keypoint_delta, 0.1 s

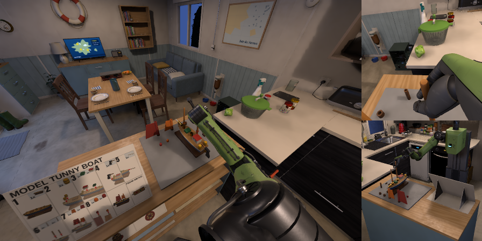R 104 456 571, -31 76 57, 91 6 41, 0, tips 14 36 124, 16 57 126, 6 43 74, -10 41 66. Base. Head -34 40. Camera 703, 0 64 76, 100 0 0

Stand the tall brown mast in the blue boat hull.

R501500497500500501501500500t500500500i500500500m500500500r500500500 B500500500
